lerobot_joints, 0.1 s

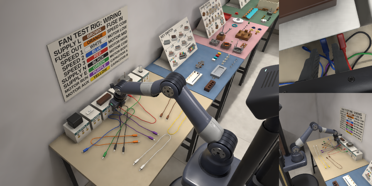R joints -4 56 57 -2 49 5, 712 42 862, 32 0 -95, -1 -100 0, 26. Torso joints 448. Base. Camera -7 726 1906, 45 -58 -68, -79 -61 0
{"j1.pos": -4.1, "j2.pos": 55.8, "j3.pos": 57.1, "j4.pos": -1.8, "j5.pos": 48.7, "j6.pos": 5.4, "grip.pos": 23, "t1.pos": 448.1, "forward.pos": 0.0, "left.pos": 0.0, "turn_left.pos": 0.0}

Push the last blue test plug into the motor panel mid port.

{"j1.pos": -4.3, "j2.pos": 54.8, "j3.pos": 57.6, "j4.pos": -1.9, "j5.pos": 49.2, "j6.pos": 5.6, "grip.pos": 23, "t1.pos": 448.2, "forward.pos": -0.1, "left.pos": -0.2, "turn_left.pos": 0.0}
